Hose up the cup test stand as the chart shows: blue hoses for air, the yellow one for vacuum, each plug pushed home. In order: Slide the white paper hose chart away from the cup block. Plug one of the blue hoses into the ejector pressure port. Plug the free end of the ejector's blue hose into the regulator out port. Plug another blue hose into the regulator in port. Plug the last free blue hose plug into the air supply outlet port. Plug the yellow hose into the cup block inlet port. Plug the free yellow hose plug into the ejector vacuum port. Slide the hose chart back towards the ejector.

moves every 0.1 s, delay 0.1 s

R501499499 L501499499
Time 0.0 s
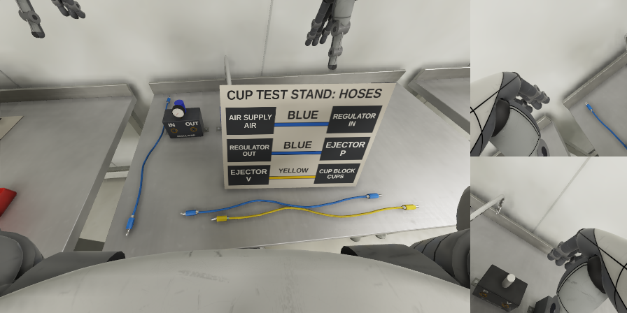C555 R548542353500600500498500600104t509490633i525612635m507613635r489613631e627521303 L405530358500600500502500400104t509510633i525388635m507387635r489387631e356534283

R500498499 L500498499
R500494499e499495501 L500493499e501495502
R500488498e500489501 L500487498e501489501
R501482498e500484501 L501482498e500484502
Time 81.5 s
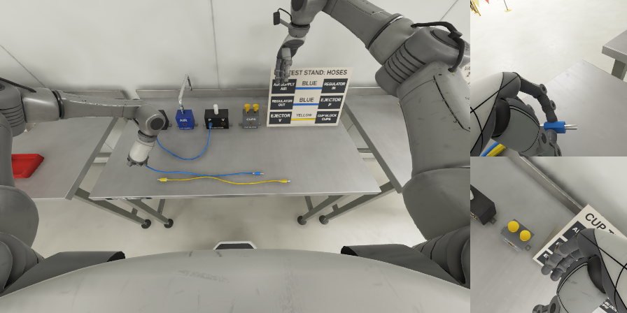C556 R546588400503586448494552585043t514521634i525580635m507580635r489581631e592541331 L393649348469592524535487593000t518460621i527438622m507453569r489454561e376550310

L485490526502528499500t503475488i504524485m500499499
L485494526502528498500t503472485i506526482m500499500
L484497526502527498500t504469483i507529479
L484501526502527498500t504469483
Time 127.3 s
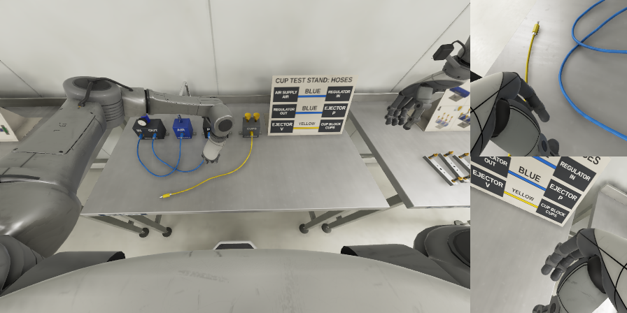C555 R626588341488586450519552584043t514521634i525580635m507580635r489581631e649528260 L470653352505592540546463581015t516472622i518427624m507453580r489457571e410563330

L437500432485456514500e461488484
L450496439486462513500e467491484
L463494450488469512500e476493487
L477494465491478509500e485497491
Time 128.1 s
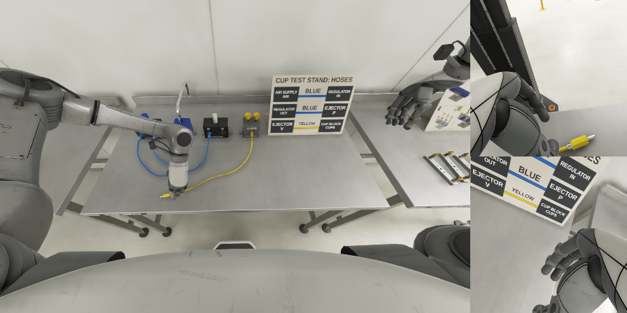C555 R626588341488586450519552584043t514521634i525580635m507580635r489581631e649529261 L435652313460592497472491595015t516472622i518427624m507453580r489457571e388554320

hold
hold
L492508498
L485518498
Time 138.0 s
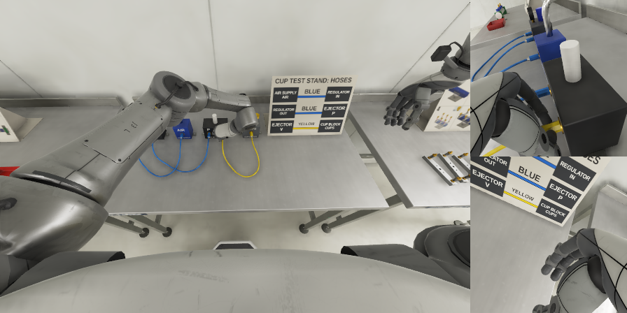C555 R626589341488586450519552584043t514521634i525580635m507580635r489581631e649529261 L482660391496593535599500511000t518460621i519437622m507452568r489453560e457563333

Lt504469484
Lt504469484i506527482
Lt503474488i505523486m500499499
Lt502481492i503518491m500499498r500499499
Lt501492497i502508497m500500499r500500499
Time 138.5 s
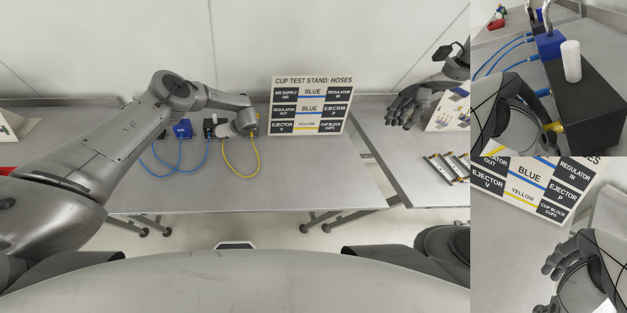C556 R626588341488586450519552584043t514521634i525580635m507580635r489581631e649528260 L482660391496594535599500511000t518460621i519437622m507451567r489453560e457562333

Lt500500499i500501500m500501501r500501500
Lt500500499i499500499r500501501
Lt500500499r500500501
Li500500499
Lt500501500i500499499
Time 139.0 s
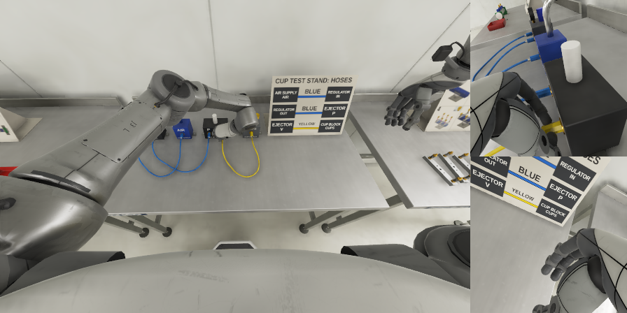C556 R626588341488586450519552584043t514521634i525580635m507580635r489581631e649528260 L482660390495594535599501511003t518463621i519435622m507452568r489454560e457562333

Lt499506501i500494500m500501503r500501502
Lt499509501i499492501m500501506r500501505
Lt499507501m500502508r500501506
Li499498501m500500507r500501506
L499492496m500500506r500501505
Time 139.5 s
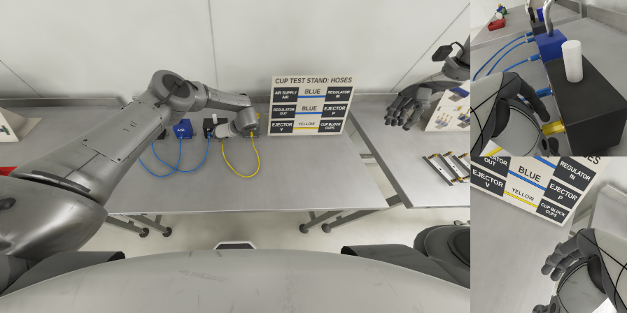C555 R626588341488586450519552584043t514521634i525580635m507580635r489581631e649529261 L482660390496594535599500511014t516470622i518427623m507453574r489455565e457562333

L499483491r500501504
L500477488r500501503
L500474486
L498467483
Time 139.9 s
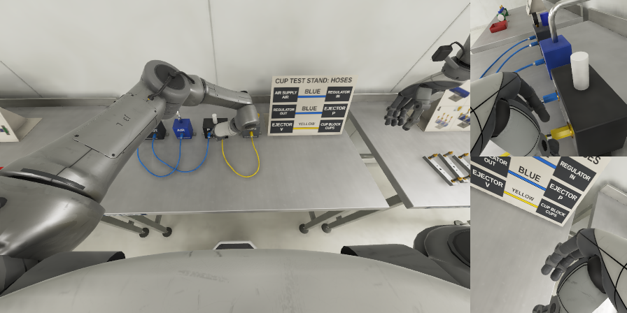C555 R626588341488586450519552584043t514521634i525580635m507580635r489581631e649529260 L482654387496593535599500511015t516471622i518428624m507453580r489456571e454556334

L495460479
L482459476
L466464476
L454471477
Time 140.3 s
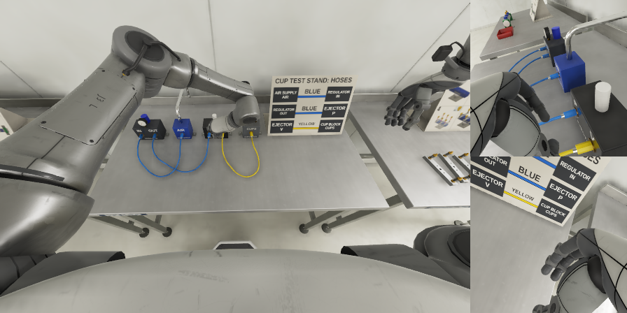C555 R626589341488586450519552583043t514521634i525580635m507580635r489581631e648529260 L479638379496593536599500511015t516471622i518428624m507453580r489457571e446541335

L449475478
L448477480e457471490
L448477480
L448477479
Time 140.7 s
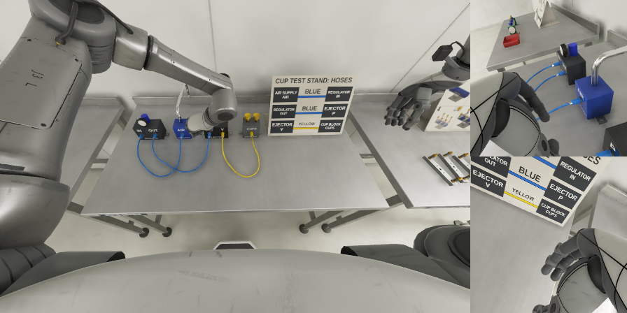C555 R626588341488586450519552584043t514521634i525580635m507580635r489581631e649529261 L459626370496593536599500511015t516471622i518428624m507453580r489457571e426526333

L448477479
L447478479
L447477479499499500500
L448477479
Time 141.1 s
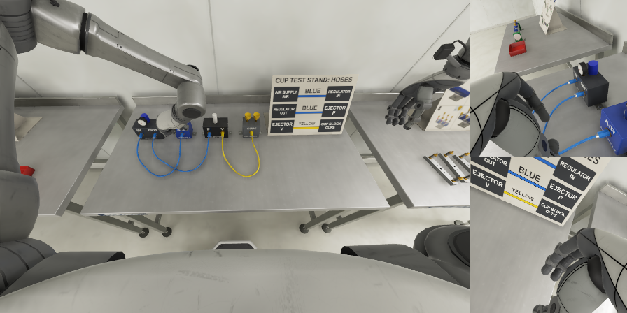C555 R626588341488586450519552584043t514521634i525580635m507580635r489581631e649528261 L436616361496593536599500511015t516471622i518428624m507453580r489457571e405514324

L448478479e458480466
L448478480e459481461
L448477479e458486456
L448477479e458490452
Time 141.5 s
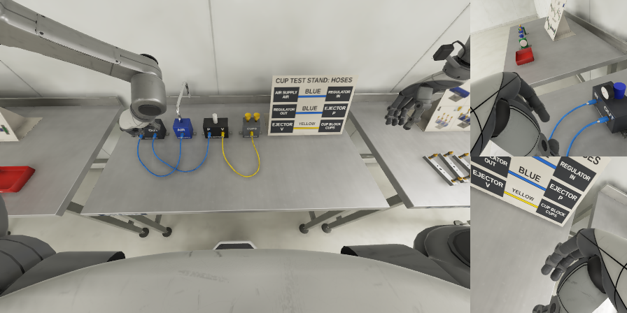C555 R626588341488586450519552584043t514521634i525580635m507580635r489581631e649529261 L414607353497594535599499511015t516471622i518428624m507453580r489457571e385505307

L448478479e455501447
L448478479e456508443
L448478480
L450478480e466515439
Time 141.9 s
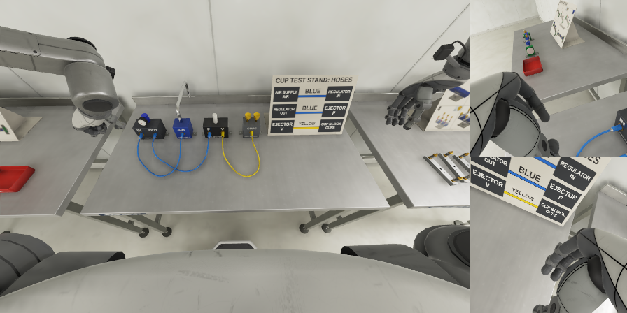C555 R626588341488586450519552584043t514521634i525580635m507580635r489581631e649529261 L392597344497594535599499511015t516471622i518428624m507453580r489457571e365505282

L452479480e471520440
L459483484
L470487488
L483493493
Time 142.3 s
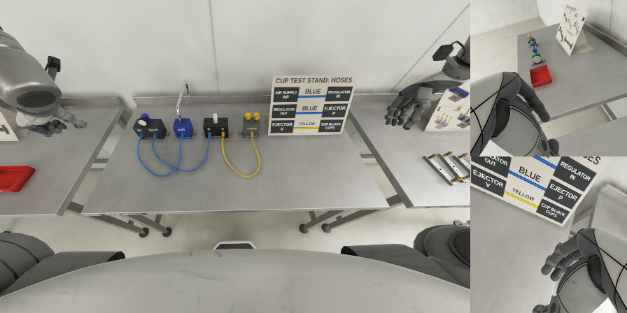C555 R627588341488586450519552584043t514521634i525580635m507580635r489581631e650529262 L372588336497594535599499511015t516471622i518428624m507453580r489457571e352512256

L494497498
hold
hold
hold
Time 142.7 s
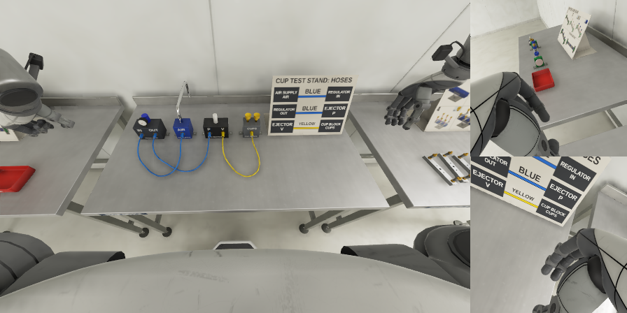C555 R626588341488586450519552584043t514521634i525580635m507580635r489581631e649529262 L367586335496594535599500512015t516471622i518428624m507453580r489457571e351514251

B503496500
B510489500
B518479500
B525471500
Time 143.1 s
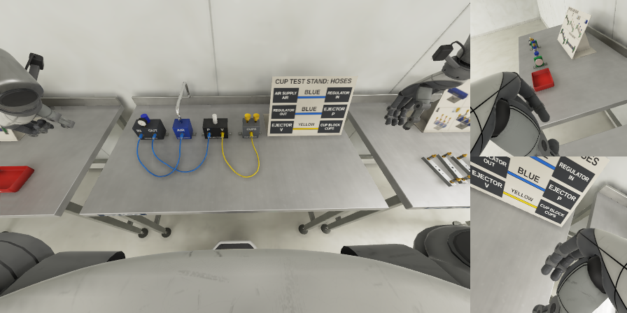C555 R627587342488586450519551584043t514521634i525580635m507580635r489581631e651529263 L368587335496594535599499512015t516471622i518428624m507453580r489457571e352514253

B531463500
B536458500
B540454501
B541452501
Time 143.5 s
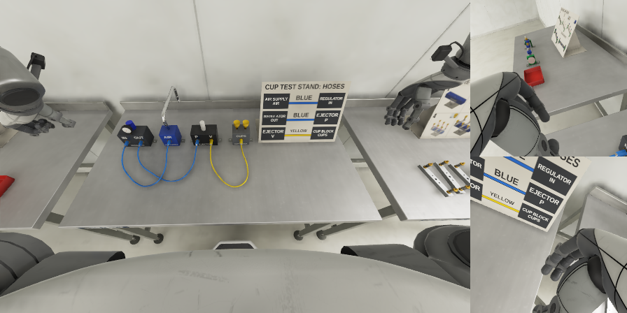C555 R627588342488586450519552583043t514521634i525580635m507580635r489581631e650529262 L368586335496594535599500512015t516471622i518428624m507453580r489457571e351514252

B541452500
B539455500
B535459500
B530465500
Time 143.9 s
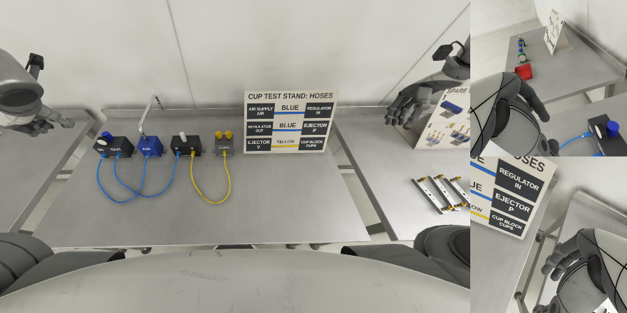C555 R626588341488586450519552584043t514521634i525580635m507580635r489581631e649529261 L367586335496594535599500512015t516471622i518428624m507453580r489457571e350514251

B524472500
B517481500
B509490500
hold
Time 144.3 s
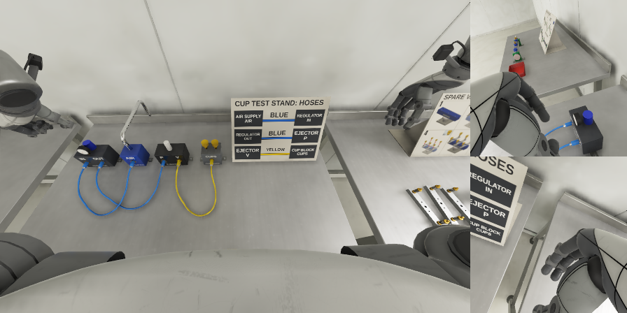C556 R626588341488586450519552583043t514521634i525580635m507580635r489581631e648528260 L367586334496594535599500512015t516471622i518428624m507453580r489457571e349514249

L497500497
hold
hold
hold
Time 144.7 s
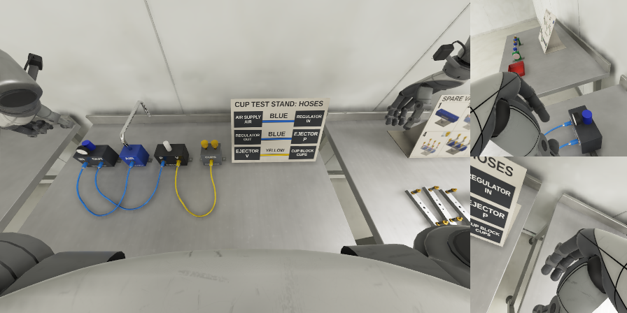C555 R627587341488586450519551584043t514521634i525580635m507580635r489581631e650529262 L367586335496594535599500512015t516471622i518428624m507453580r489457571e351514251

hold
hold
hold
hold
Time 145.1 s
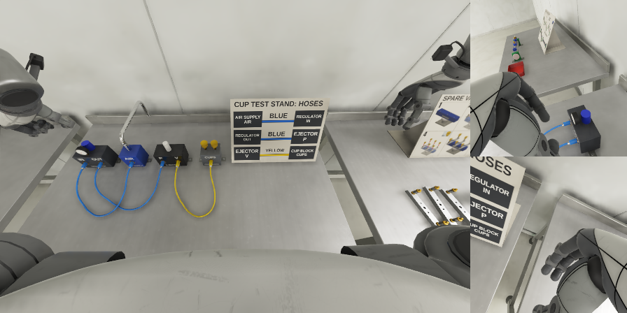C555 R626588341488586450519552583043t514521634i525580635m507580635r489581631e649529261 L367586335496594535599500512015t516471622i518428624m507453580r489457571e351514251

R497499500t500499500i500501500m500501500r500501500
R488500508500499500500t500497500i500503500m500503500r500503500
R477499517500498500500
R465499525500497500500
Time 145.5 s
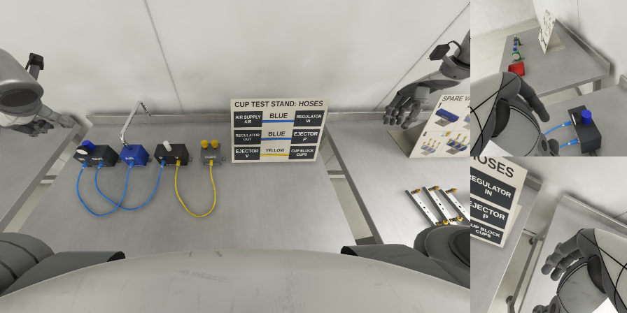C555 R624588343488586450518552584045t514520634i525581635m507581635r489582631e649530264 L367586335496594535599500512015t516471622i518428624m507453580r489457571e351514251

R457499530500496500500
R454498532500496500500
R453498532501496500500
R453499532501496499500
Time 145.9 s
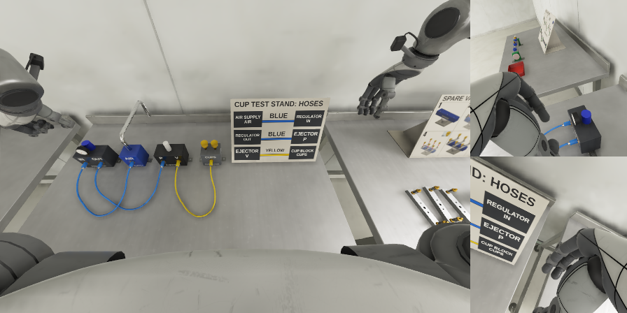C555 R607588355491585449514552584048t513519634i525583635m507583635r489583631e645537281 L367586335496594535599500512015t516471622i518428624m507453580r489457571e351514251

R453499532501496499500
R454499532500495500500
R454499532500495500500
R454499533501496500500
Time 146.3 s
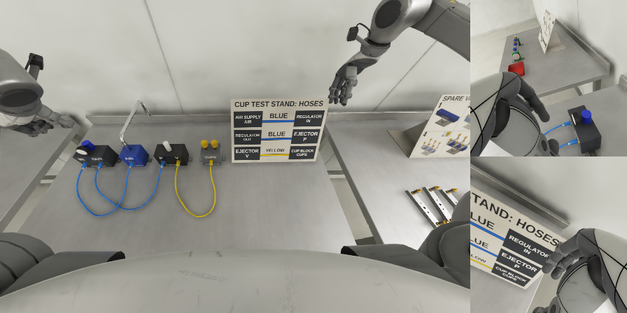C555 R587588370495585448509552585048t513518634i525583635m507583635r489583631e633542302 L367586334496594535599500512015t516471622i518428624m507453580r489457571e351514251

R453499532501496500500
R454499532501496500500
R455499532502496500500
R456499531502496500500
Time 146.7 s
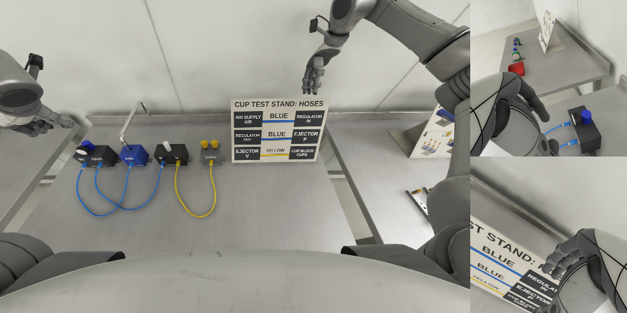C555 R566587385498585447503553585048t513518634i525583635m507583635r489583631e615543319 L367586334496594535599500512015t516471622i518428624m507453580r489457571e351514250

R458499529501497500500
R467499523501497500500
R477500516
R490500508
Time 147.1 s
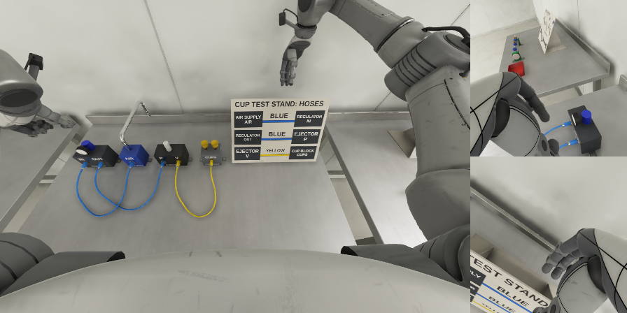C556 R549587398501585447499553585048t513518634i525583635m507583635r489583631e596542330 L368587334496594535599500512015t516471622i518428624m507453580r489457571e351514250

hold
hold
R502499498
hold
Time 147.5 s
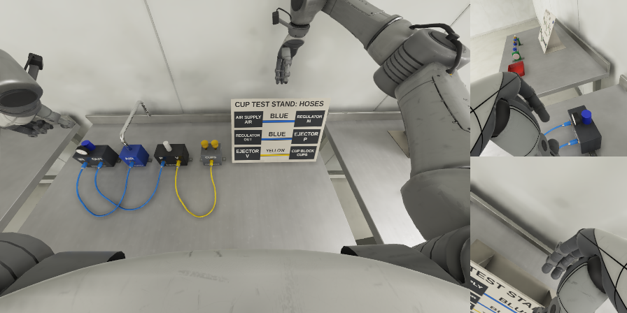C555 R546587400501586448498552586048t513518634i525583635m507583635r489583631e592542332 L368586334496594535599500512015t516471622i518428624m507453580r489457571e351514250

hold
R501499500
R502499500
hold
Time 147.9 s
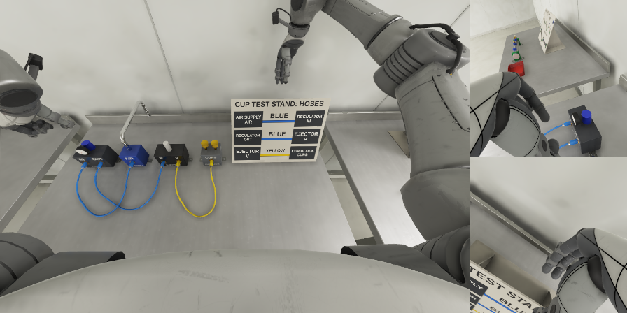C555 R546587401501586448498552586048t513518634i525583635m507583635r489583631e592542332 L367587334496594535599500512015t516471622i518428624m507453580r489457571e351514250

hold
hold
hold
R501509495500499500500
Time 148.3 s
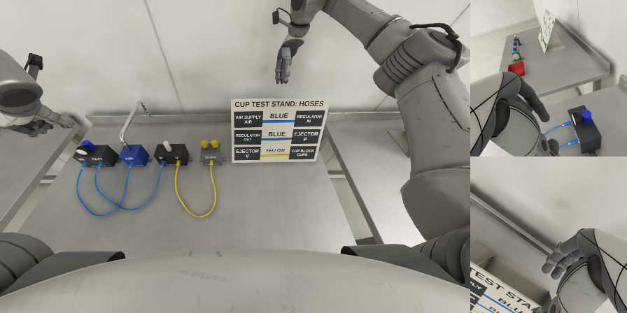C555 R546587401501586448498552586048t513518634i525583635m507583635r489583631e591542332 L367586334496594535599500512015t516471622i518428624m507453580r489457571e351514250

R502519492
R503524491
R502524490
R502522488
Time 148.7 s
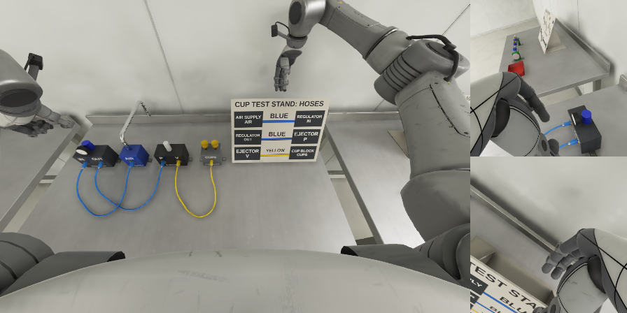C555 R546596398502586448498552586048t513518634i525583635m507583635r489583631e594546331 L368586334496594535599500512015t516471622i518428624m507453580r489457571e351514250

R501521487
R501519487
R501515489
R502509493
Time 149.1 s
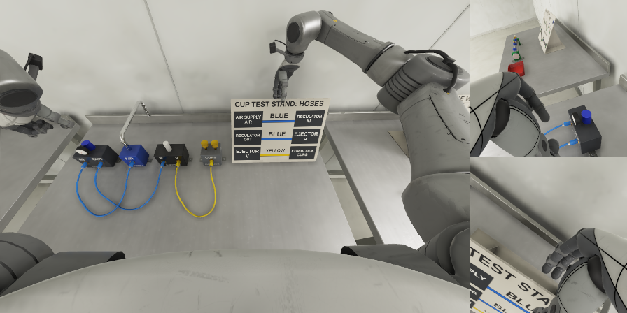C555 R546605393502586449498551586048t513518634i525583635m507583635r489583631e599551329 L367586334496594535599500512015t516471622i518428624m507453580r489457571e351514250

hold
hold
hold
Rt501504500i500497500m500497500r500497500
Rt501505500i500495500m500496500r500495500
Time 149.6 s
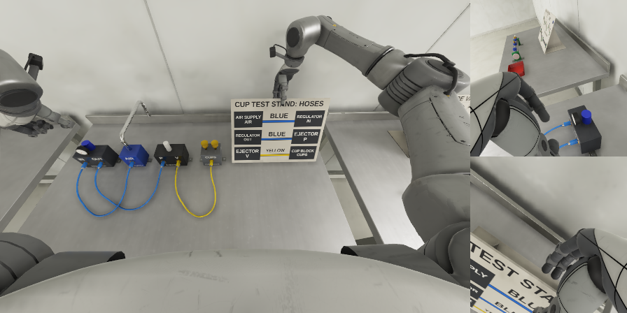C555 R546606392502586448498552586048t513519634i525583635m507583635r489583631e600553328 L367587334496594535599500512015t516471622i518428624m507453580r489457571e351514250

Rt501505500m500496500
Rt501504500i500495500m500496500r500495500
Rt501503500i500495500m500496500r500496500
Rt500503500i500495500m500496500r500496500
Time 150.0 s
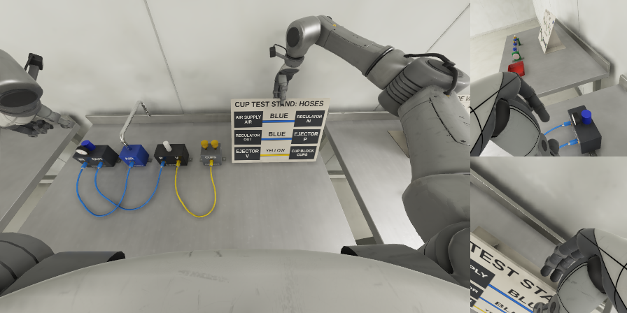C555 R546606392502586448498552586036t514525634i525576635m507578635r489577631e600553328 L367586334496594535599500512015t516471622i518428624m507453580r489457571e351514250

Rt500503500i500495500m500496500r500496500
Rt501503500i500495500m500496500r500496500
Rt501504500i500495500m500496500r500496500
Ri500495500m500496500r500496500
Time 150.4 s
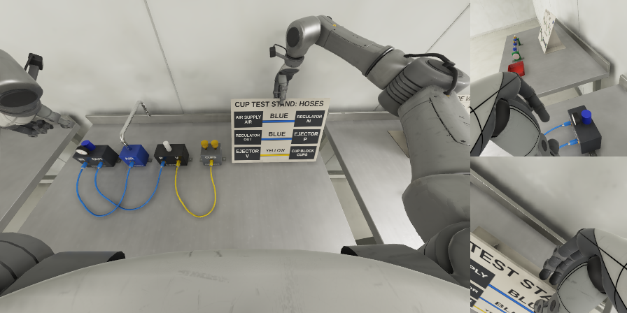C555 R546606392502586448498552586027t515528634i525570635m507572635r489572631e600553328 L367586334496594535599500512015t516471622i518428624m507453580r489457571e351514250

Rt501503500i500495500m500496500r500496500
Rt501504500i499495500m500496500r500496500
Ri499495500m500496500r500496500
Rt501504500i500495500m500496500r500496500
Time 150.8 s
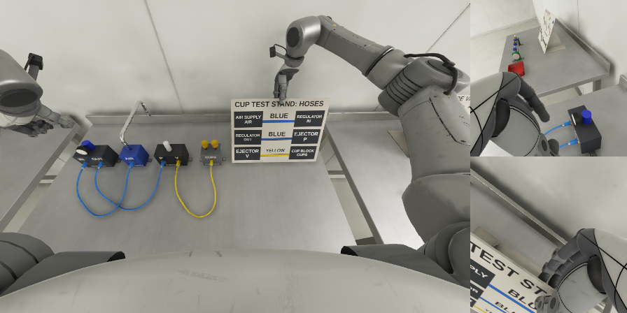C555 R546606392502586448498552586016t516533634i525563636m507567635r489567631e600553328 L367586334496594535599500512015t516471622i518428624m507453580r489457571e351514250

Rt501503500i500495500m500496500r500496500
Rt501504501i500494500m500496501r500496500
Rm500496500r500496500
Rt501504500m500495500r500495500
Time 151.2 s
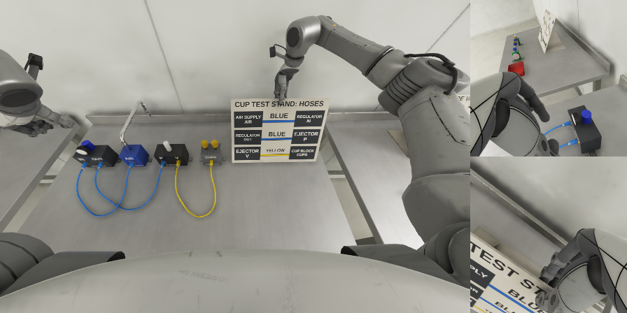C555 R546606392502586448498552586007t516537635i525557636m507562636r489561631e600553328 L367586334496594535599500512015t516471622i518428624m507453580r489457571e351514250

Rt501506500m500494500r500495500
Rt500502500m500495500r500496500
Rt502519493i498489496m500496498r500495500
Rt505537481i495479489m499493494r500495500
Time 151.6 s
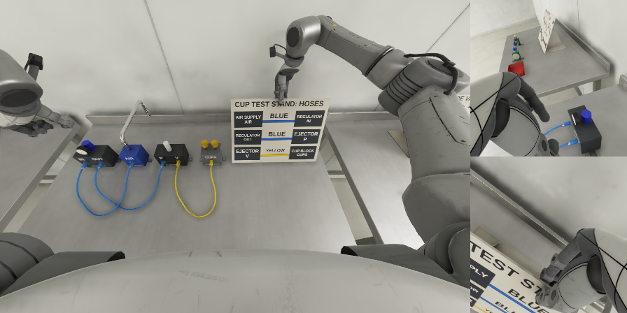C555 R546606392502586448498552586001t517539635i525555636m507556636r489556631e600553328 L367586334496594535599500512015t516471622i518428624m507453580r489457571e351514250

Rt507548469i493471483m499488492r500492496
Rt507547470m499489493r500490495
R501494499499500500500t507547470i492470483m498488493
R501485499496500500500t507546471r500491496
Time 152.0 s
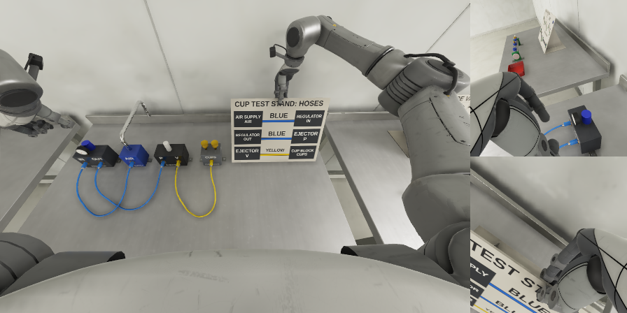C555 R546606392502586448498552586000t517542634i525555635m507555634r488555632e600553328 L367586334496594535599500512015t516471622i518428624m507453580r489457571e351514250

R501477499494500500500t507546471m501488494
R500474500494500500500t507547470
R500476497494500500500t507547470i492469482m501491495
R501477493495500500500t507548470
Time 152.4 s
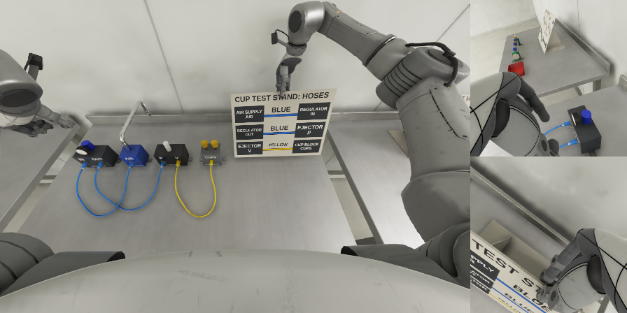C556 R546597392501581442497558581000t517541634i525554636m509554634r488552631e597549330 L367586334496594535599500512015t516471622i518428624m507453580r489457571e351514250

R502482483t507548470
R502487470t507548470r501492496
R503492461501500499500t506548470
R503494457501500500500t506548470m500491496
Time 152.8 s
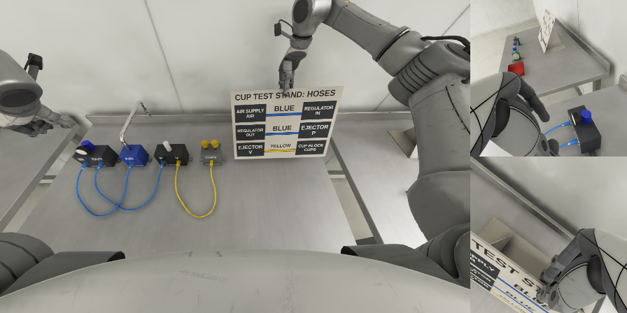C556 R546591383502580440498560580000t517541634i525554636m505554633r488552631e601545328 L368587334496594535599500512015t516471622i518428624m507453580r489457571e351514250

R502495456501500500500t506548470
R502495457502500500500t506548470
R502496457502500501500t506548470
R502495457501500501500t506548470m501492496
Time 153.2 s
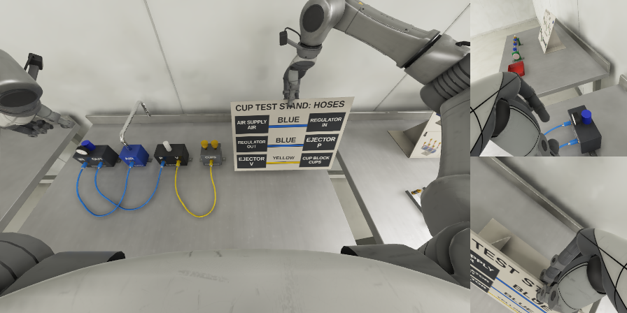C555 R547589365502583444498556583000t517541634i525554636m505554634r488552631e614545320 L367586334496594535599500512015t516471622i518428624m507453580r489457571e351514250

R502495457501500500500t506548470
R502495457501500500500t506548470
R502495457501500500500t506548470
R502496457502500500500t506548470m499493496
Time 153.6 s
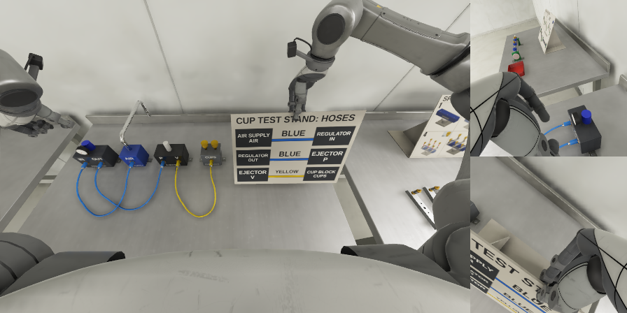C555 R547588346502585447498553585000t517541634i525554636m507554634r488552631e623544313 L367586334496594535599500512015t516471622i518428624m507453580r489457571e351514250

R501496457502500500500t506548470
R501495456501500500500t506548470i492469482
R502495456501500501500t506547470
R502495457502500501500t505547470
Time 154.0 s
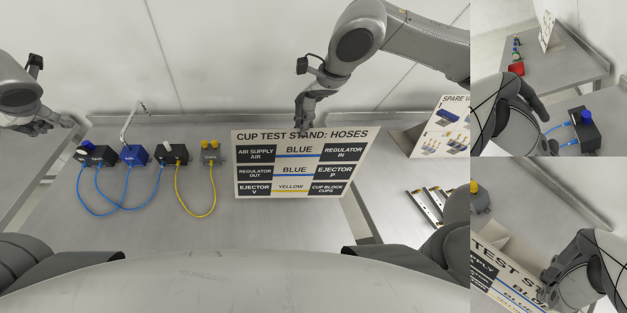C555 R548586328502587451498549587000t517541634i525554636m507554634r488552631e630541306 L367586334496594535599500512015t516471622i518428624m507453580r489457571e351514250

R502496460502500500500t505548470
R501496466t505548470m499493497
R501497477500500500500t505547470
R500498490t505547470i492469481
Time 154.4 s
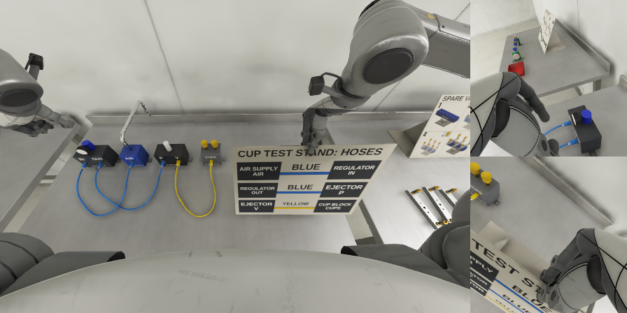C555 R548585313502589454498546589000t517541634i525554636m506554634r488553631e634539301 L367586335496594535599500512015t516471622i518428624m507453580r489457571e351514251

Rt505547470
Rt505547470
Rt505548470r501491495
Rt505547470 B500503500
